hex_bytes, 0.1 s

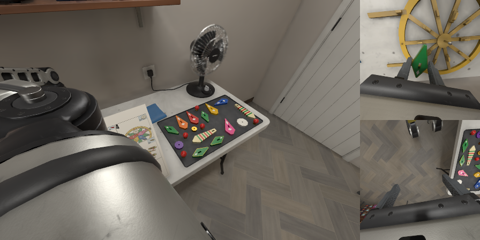R 338 130 56, 0 100 0, -66 0 75, 110. L -483 431 431, 0 100 0, -98 0 -20, 41. Base. Head 49 46. Camera 1269, 0 72 70, 100 0 0

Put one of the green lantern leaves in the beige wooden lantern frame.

8008008008008008000007C98CF839800800800B81800800800800800
